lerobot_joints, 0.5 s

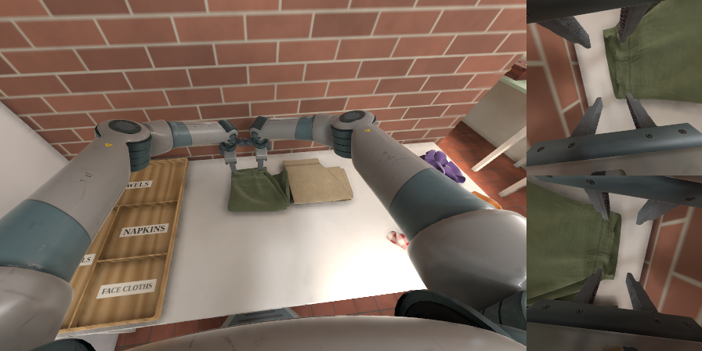R joints 77 10 -107 57 77 -58 -34, 783 -65 876, 25 0 -97, 97 0 25, 57. L joints 80 8 -114 56 82 -54 -34, 784 65 871, 25 0 -97, -97 0 -25, 56. Torso joints 848. Base. Head -7 51. Camera 135 -9 1568, 63 -7 -78, -11 -99 0
{"right_j1.pos": 77.4, "right_j2.pos": 9.6, "right_j3.pos": -107.3, "right_j4.pos": 57.0, "right_j5.pos": 76.6, "right_j6.pos": -57.8, "right_j7.pos": -34.4, "right_grip.pos": 44, "left_j1.pos": 79.8, "left_j2.pos": 7.9, "left_j3.pos": -114.1, "left_j4.pos": 55.7, "left_j5.pos": 82.2, "left_j6.pos": -54.3, "left_j7.pos": -34.1, "left_grip.pos": 44, "t1.pos": 848.5, "forward.pos": 0.0, "left.pos": 0.0, "turn_left.pos": 0.0, "pan.pos": -6.5, "tilt.pos": 50.6}

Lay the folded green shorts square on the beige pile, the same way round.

{"right_j1.pos": 83.4, "right_j2.pos": 15.3, "right_j3.pos": -106.8, "right_j4.pos": 70.7, "right_j5.pos": 78.7, "right_j6.pos": -64.1, "right_j7.pos": -29.2, "right_grip.pos": 47, "left_j1.pos": 86.2, "left_j2.pos": 12.6, "left_j3.pos": -113.2, "left_j4.pos": 69.4, "left_j5.pos": 83.6, "left_j6.pos": -60.0, "left_j7.pos": -28.1, "left_grip.pos": 48, "t1.pos": 846.9, "forward.pos": 0.0, "left.pos": 0.2, "turn_left.pos": 0.0, "pan.pos": -6.5, "tilt.pos": 50.6}
